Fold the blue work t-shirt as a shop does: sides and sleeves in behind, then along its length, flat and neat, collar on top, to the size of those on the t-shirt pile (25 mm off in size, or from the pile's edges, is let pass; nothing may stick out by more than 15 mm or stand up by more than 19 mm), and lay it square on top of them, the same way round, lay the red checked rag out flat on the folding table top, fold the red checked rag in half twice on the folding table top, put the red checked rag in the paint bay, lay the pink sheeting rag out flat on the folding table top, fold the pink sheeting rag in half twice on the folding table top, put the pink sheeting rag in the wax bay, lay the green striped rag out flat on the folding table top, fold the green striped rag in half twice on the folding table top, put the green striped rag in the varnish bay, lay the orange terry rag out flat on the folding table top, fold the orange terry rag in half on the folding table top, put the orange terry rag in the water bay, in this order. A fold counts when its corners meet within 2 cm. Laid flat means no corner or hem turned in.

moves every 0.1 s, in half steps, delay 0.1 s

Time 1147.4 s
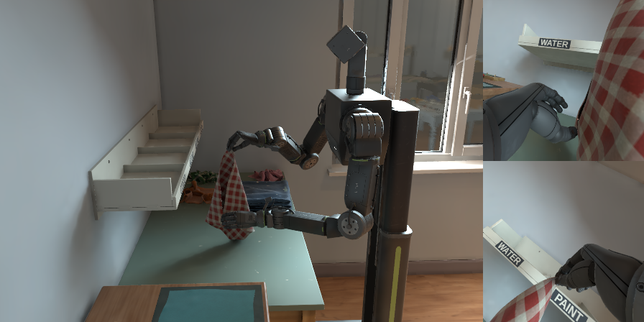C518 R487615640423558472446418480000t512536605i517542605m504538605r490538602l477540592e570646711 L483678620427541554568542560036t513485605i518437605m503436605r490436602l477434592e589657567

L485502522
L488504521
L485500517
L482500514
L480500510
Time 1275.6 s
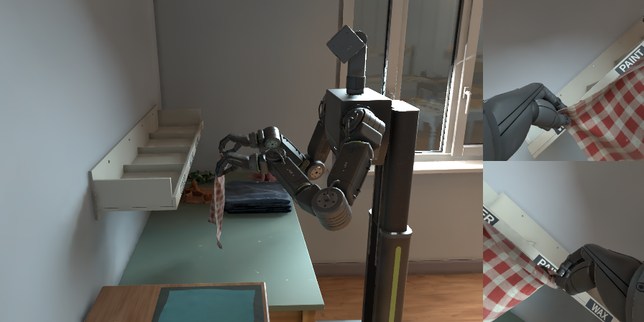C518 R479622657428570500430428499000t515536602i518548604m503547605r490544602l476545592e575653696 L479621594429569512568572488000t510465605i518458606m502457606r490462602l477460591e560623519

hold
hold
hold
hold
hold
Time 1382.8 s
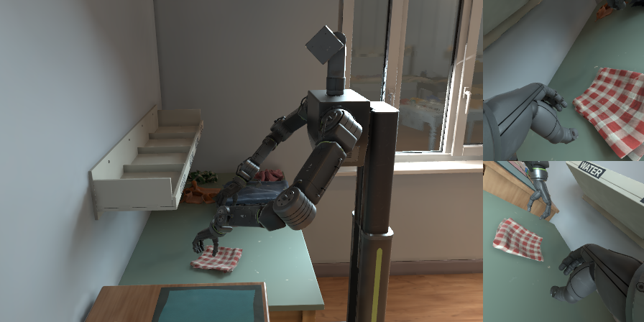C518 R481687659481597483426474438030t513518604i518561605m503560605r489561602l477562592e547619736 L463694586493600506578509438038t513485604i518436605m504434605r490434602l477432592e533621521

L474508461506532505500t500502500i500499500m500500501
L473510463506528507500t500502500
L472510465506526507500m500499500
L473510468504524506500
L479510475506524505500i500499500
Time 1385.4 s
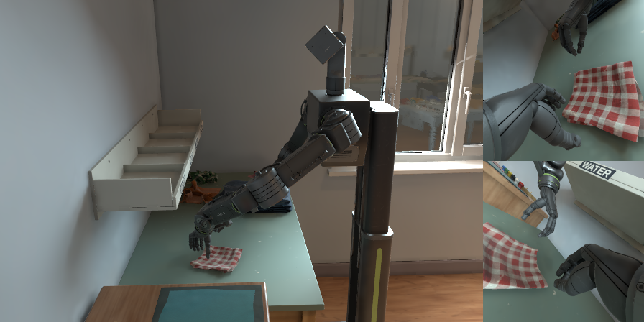C518 R470699634458587474426451453000t513532604i518546605m503542605r489543602l476544592e555647708 L461697596503600493544493410060t512497605i518425605m504425605r490424602l476422591e516612534

R478540457494508513500t500504500i500496500 L515508544493506497500
R483546466496506509500t500501500i500499500 L515510549495508497500
R492550479t501506498i500497499m500498499 L517516550496508498500e486508540
R498548490t501511496i499494498m500497499 L516520545498508499500e489512539
R502538496t501513495i499493497m500496498 L512518536500506500500
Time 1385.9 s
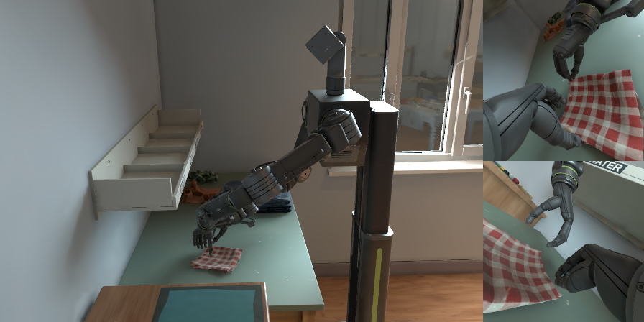C518 R466708628454584473427446457000t513536604i518544605m503541605r489542602l476544592e560654689 L464700604504599490539489409060t512497605i518425605m504425605r490424602l476422591e513613542

R503528499 L508514526
L506508516
R502506501m501496498r500496500l500498500 L505504509499502502500
Rl500496500
hold
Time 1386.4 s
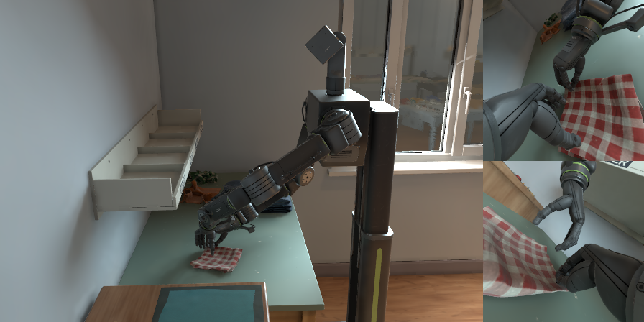C518 R466711628453584473427446457000t512537603i517544605m504540605r489540602l476542592e561655685 L465702608504599490537489408060t512497605i518425605m504425605r490424602l476422591e512614545

hold
L503498499
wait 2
R502500501
R502502501
R503506499
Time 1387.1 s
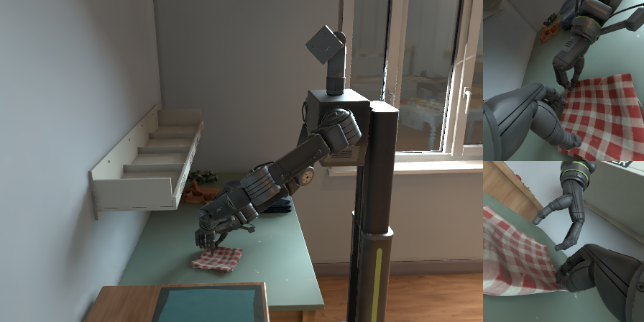C518 R466712629453584473427446457000t512537603i517544605m504540605r489538602l476540592e561655684 L465702608503599490537489408060t512497605i518425605m504425605r490424602l476422591e512614545

R503506499
R503508499
R502508501
R502508501
hold
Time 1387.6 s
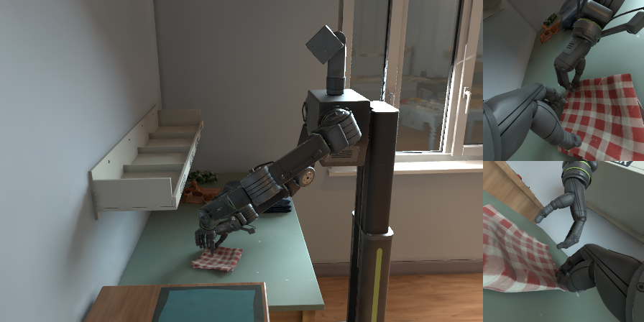C518 R467713628453584473428446457000t512538603i517544605m504540605r489538602l476540592e562656683 L465702608503599490537489408060t512497605i518425605m504425605r490424602l476422591e512614545

hold
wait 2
L502502501
L502506501
R502506501 L502512501
L503518504
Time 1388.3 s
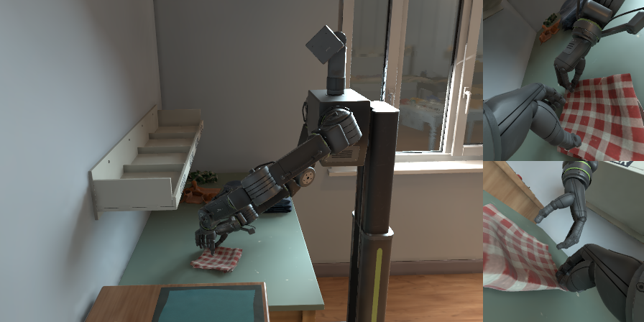C518 R467713628453584473428446457000t512539603i517545605m504540604r489538602l476540592e562656682 L465703608503599490537489408060t512497605i518425605m504425605r490424602l476422591e512615545

R502504501 L503524504
L502528505501500498500
L502528505
L502524505
L502518501
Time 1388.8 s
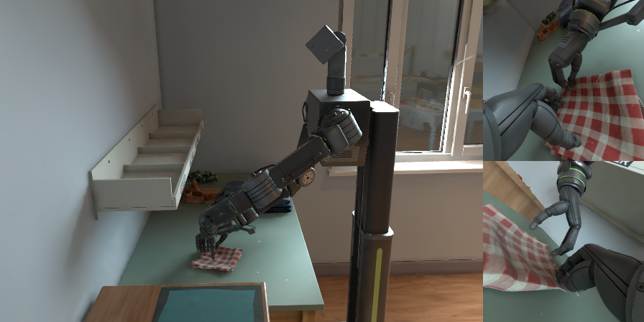C518 R467713628453584474428446457000t512539603i517545605m504540604r489538602l476540592e562656683 L465708609505599490537489408060t512497605i518425605m504425605r490424602l476422591e514619549

L500514500
hold
hold
hold
hold
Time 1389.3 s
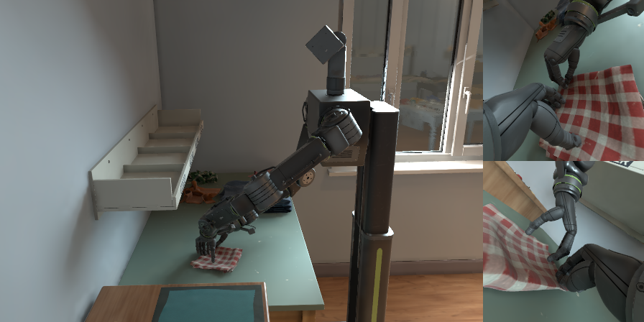C518 R467713628453584473428446457000t512539603i517545605m504540604r489538602l476540592e562656683 L465710609504599490537489408060t512497605i518425605m504425605r490424602l476422591e514621550

L502500496
L503502488499500502500
L502502481
L499502478
L498502477
L497502474
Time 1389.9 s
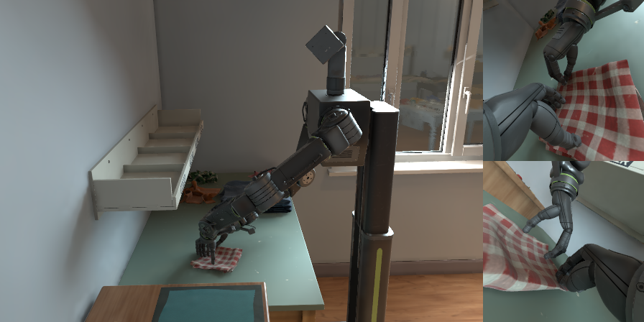C518 R467713628453584473428446457000t512539603i517545605m504540604r489538602l476540592e562656683 L465711605504599490537489408060t512497605i518425605m504424605r490424602l476422591e515621548

L497500474
L497500474
L498500475
L497500474
L496500476
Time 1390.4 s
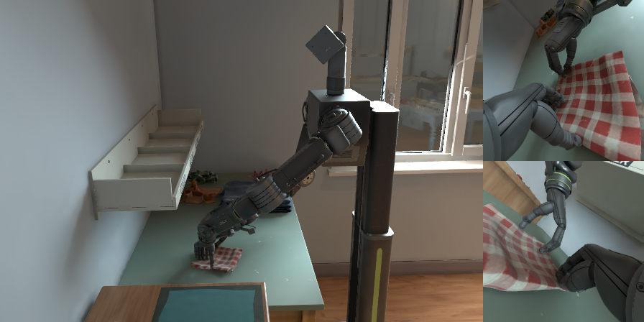C518 R467713628453584473428446457000t512539603i517545605m504540604r489538602l476540592e562656683 L464711599504599490537489408060t512497605i518425605m504424605r490424602l476422591e516621545

L496500476
L498500477
L498500475
L498500475
L497502474
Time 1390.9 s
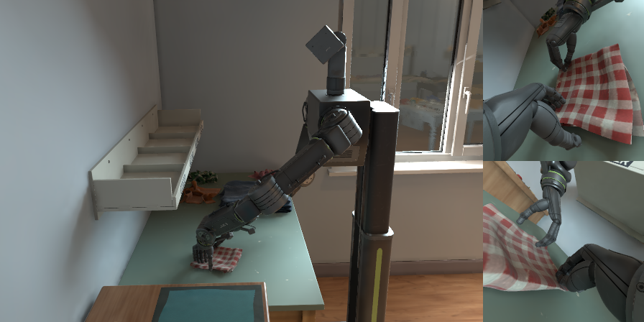C518 R467713628453584473428446457000t512539603i517545605m504540604r489538602l476540592e562656683 L463711595504599490537489408060t512497605i518425605m504424605r490424602l476422591e518622543

L497502474m499501499
Rm500497499 L497500474
L497500474
L497500474
L497500474m500501501
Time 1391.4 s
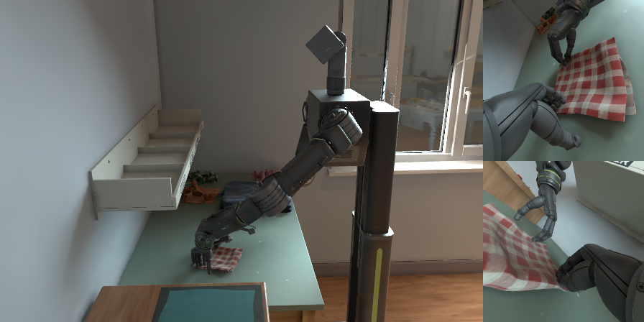C518 R467713628453584473428446457000t512539603i517545605m503540604r489538602l476540592e562656682 L462711590504599490537489408061t512497605i518424605m503424604r490424602l476422591e519622541

L498500477
L498500477
L497500474
L497500474i500502501
L497500474
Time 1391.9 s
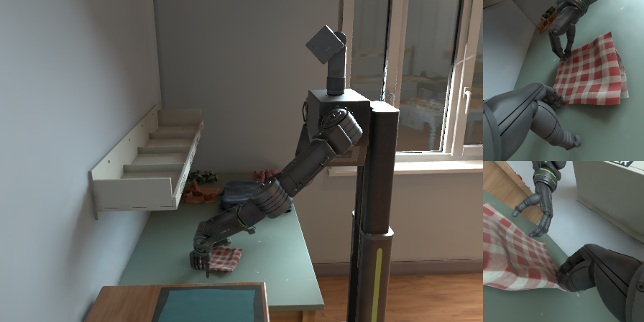C518 R467713628453584474428446457000t512539603i517545605m503540604r489538602l476540592e562656682 L461712584504599490537489408060t512497605i518424605m503425605r490424602l476422591e520623539

L498498481
L499498488
Li500499500
hold
hold
hold
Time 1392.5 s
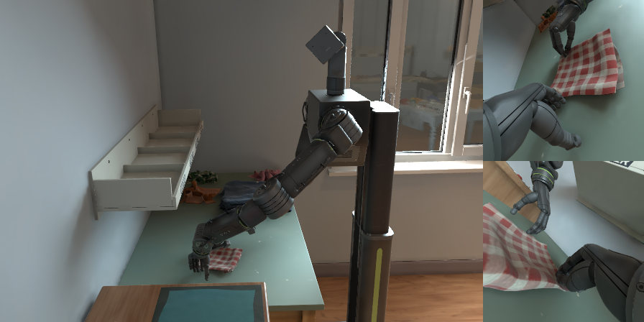C518 R467713628453584474428446457000t512539603i517545605m503540604r489538602l476540592e562656683 L461712582504599490537489408060t512497605i518424606m503425605r490424602l476422591e521623538

L502494501t500498500m500503500r500502500l500505501
L500486500t500492500i500506500m500505500r500505500l500507501
L499476497t500490500i500510500l500506501
L500468496502500501500t500496500m500505500r500505500l500505500
L496458489504496502500t500496500i500503500m500505500r500505500
L495452487509494504500t500499500i500501500m500501500
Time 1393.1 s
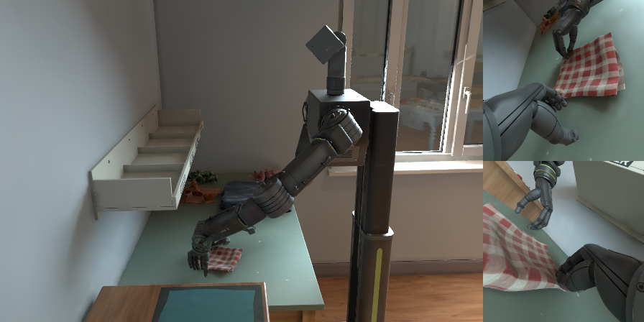C518 R467713628453584474428446457000t512539603i517545605m503540604r489538602l476540592e562656683 L460707581503599491538490408045t512490605i518433606m503432605r490431602l477432592e521620535

L491454482514488507500t501493499i500503499m500501499r500503500
L488460483520482509500t500501500i500501500m500501500
L486470482524480511500t500496500i500504500m500503500
L486478482525478512500t500501500i500499500m500502500
L486484482523480513500
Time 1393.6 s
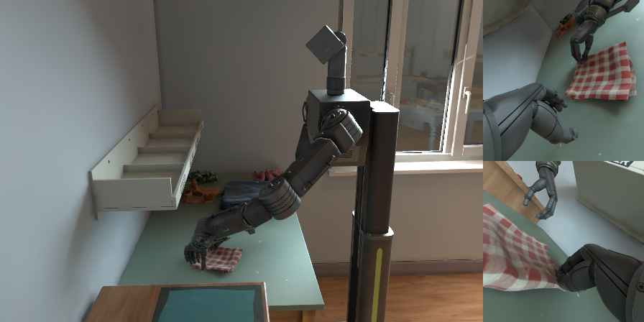C518 R467713628453584474428446457000t512539603i517545605m503540604r489538602l476540592e562656683 L458699578497600504548505412038t513486605i518436606m503434605r490434602l477432592e526619527

L489490486519482511500
L492494489515486509500t500501500
L494494495510490507500
L497496496507494503500
hold
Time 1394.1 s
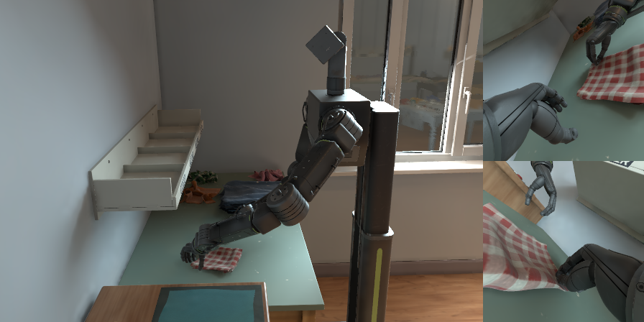C518 R467713628453584474428446457000t512539603i517545605m503540604r489538602l476540592e562656683 L455698576490599514556517419040t513487604i518434605m503435605r490434602l477432592e530622525

hold
hold
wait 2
R501498503t502506497i500494497m500499499r500502500l500502500 L503498508498496499500t500506500i500495500m500494500r500494500l500494500
R501490503t501495500i500503499m500508501r499510501l498509501 L507498514496492498500t500511500i500489500m500489500r500489500l500490499
R499478502t500483502i500512500m500514501r499518501l499518501 L511498525495484497500e481470493
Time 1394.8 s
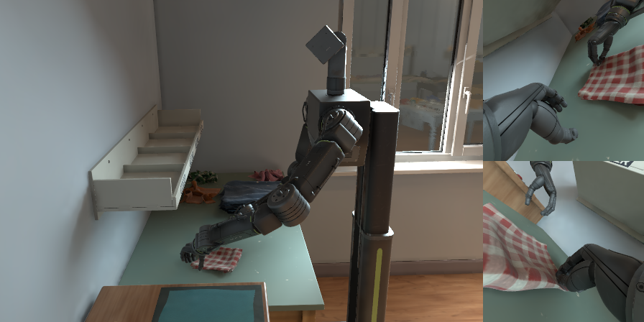C518 R467713628453584474427446457000t513539603i518546605m503541604r489541602l476542592e562656683 L456698576490599514558517420050t513491604i518429605m503429605r490429603l476426592e530621524

R499466502t500479502m500517501r500518500l500518500 L513496533493480497500
R501460503i500512501r501511500 L516496536493476497500
R503458504i500507500m500509500r501507499 L522496539495478496500
R502456505t500497500l501505499 L523496540498478495500e476474509
R507452512501500498500 L524496544498476495500e509520504
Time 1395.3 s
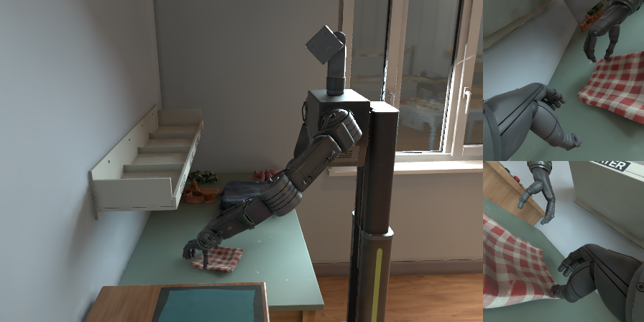C518 R466706629453584474427446457028t513518605i518560605m503559605r490559602l476560592e560654691 L458698582491599508568512428062t513498604i518423605m503424605r490423602l477422591e523612524

R513450519502498496500 L522496543497474496500
R521450530503496495500r500501500 L518496542496474498500
R526454539504496491500 L514496535496474498500
R529458542504496491500 L513496533496478498500
R529462542505496489500 L514498531497480496500
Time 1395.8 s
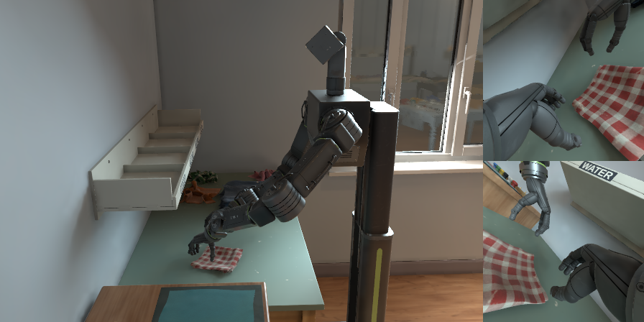C518 R469696634456586475426450455030t513518605i518561605m503561605r490561602l477563591e556648707 L462697590493600505580508441062t513498604i518423605m503424605r490423602l477422591e529621526

R529462542505496489500 L515498529497480496500
R529462542505494489500 L515498529499480497500
R531458543504494491500 L517498530499478497500
R531456543504496491500 L517500534499478497500
R532454541504496491500 L517502539497476496500
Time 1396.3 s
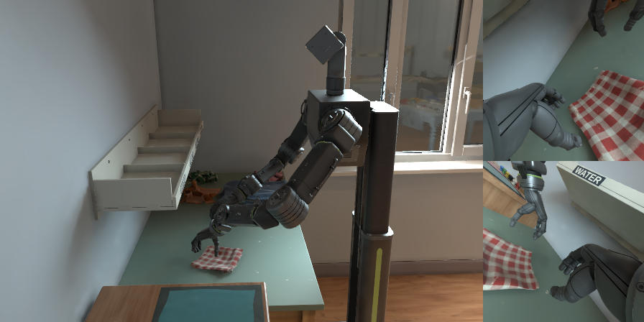C518 R476687644464590477424457451030t513518605i518561605m503561605r490561602l477563591e554638722 L465697597496600502589505454062t513498604i518423605m503424605r490423602l477422591e531627529

R531456539504496491500 L518504542497476496500
R530456536504496491500 L517508543497474496500
R530458536504496491500e495444548 L517510543497474496500
R529460533e498446543 L515512543497476496500
R526464530504498495500e500452538 L514510537499480497500
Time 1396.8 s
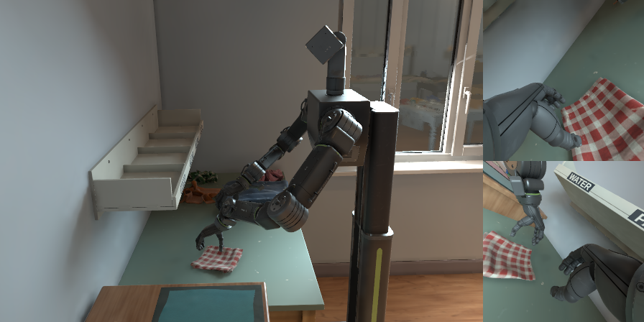C518 R482679651470593479423463448030t513518605i518561605m503561605r490561602l477563591e554627733 L468699605498600500595502469062t513498604i518423605m503424605r490423602l477422591e531634538

R520472523503498495500e503464528 L512508530499484497500
R517480517e501474521 L510506520499488497500
R511488510 L506504511
L502502505500496500500
L502500501
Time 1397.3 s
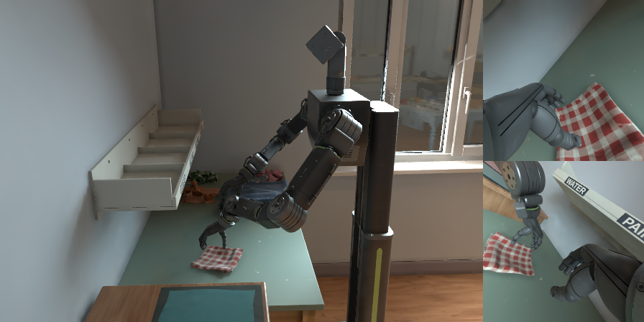C518 R485675655472594480423466447030t513518605i518561605m503561605r490561602l477563591e555622737 L470700610500600499598499479062t513498604i518423605m503424605r490423602l477422591e531637543

hold
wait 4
L502498496
hold
hold
hold
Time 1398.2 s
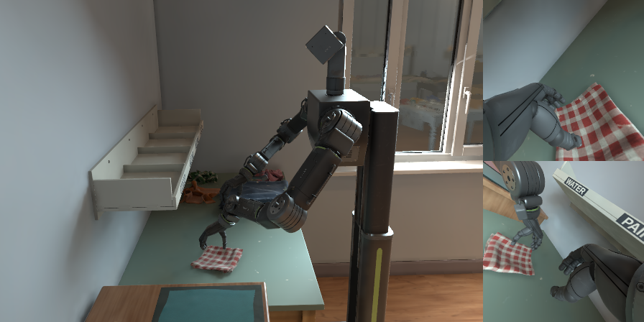C518 R485675655472594480423466447030t513518605i518561605m503561605r490561602l477563591e555622737 L470700610500600500598500479062t513498604i518423605m503424605r490423602l477422591e532637543

hold
L501500498
L499500497 B499499500
L497498496 B498498500
L495498496 B497498500
L492498494 B496497500
L489498490 B495496500
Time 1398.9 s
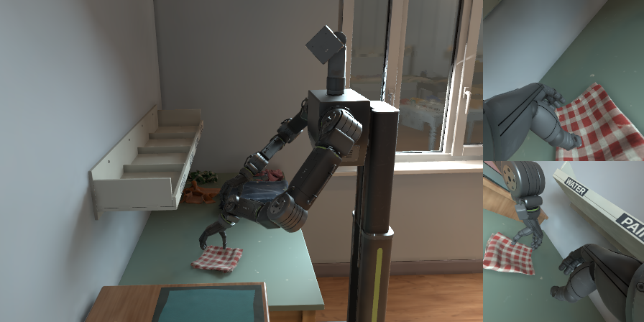C518 R486675656472594480423466447030t513518605i518561605m503561605r490561602l477563591e556622738 L470701610500600500598500479062t513498604i518423605m503424605r490423602l477422591e533636543

L487498490 B494496500
L485498489 B493496500
L484498486 B492495500
L483498485 B492494500
L481498484 B491493500
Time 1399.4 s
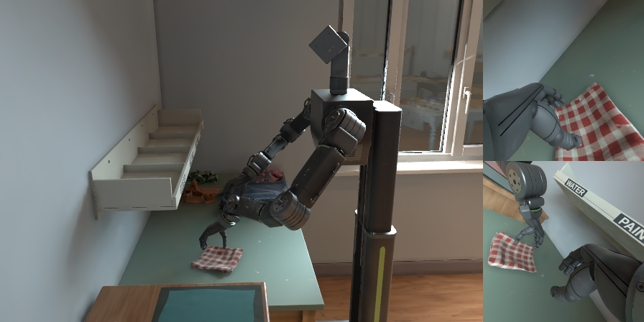C518 R490675658472594480423466447030t513518605i518561605m503561605r490561602l477563591e560622740 L470700610500600500598500479062t513498604i518423605m503424605r490423602l477422591e535635546

R502498501 L477500483 B490493500
L475500482 B490493500
L474498479 B490492500
L473498478 B489492500
L470498479 B488491500
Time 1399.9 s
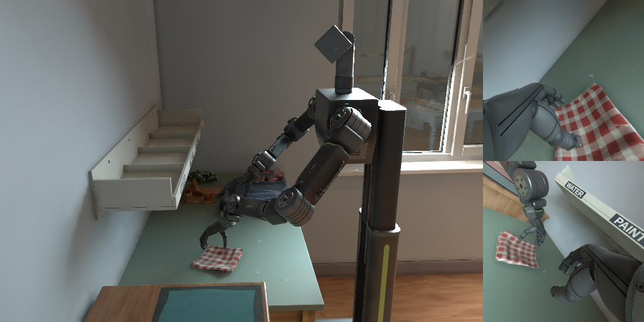C518 R495675663472594480423466447030t513518605i518561605m503561605r490561602l477563591e565622745 L470701610500600500598500479062t513498604i518423605m503424605r490423602l477422591e539634549

L471498478 B487491500
L471498478 B487491500
L469498477 B486491500
L467498476 B486490500
L465498475 B486490500
